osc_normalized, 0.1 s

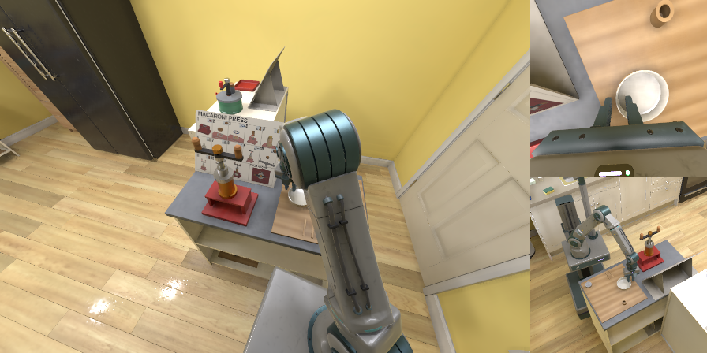R 487 269 856, 10 -12 -99, -9 -99 11, 24. Camera -4 181 1464, 62 26 -74, 39 -92 0

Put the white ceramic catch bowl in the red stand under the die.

[-0.003, -0.002, -0.036, 0.000, 0.000, 0.000, 0.57]
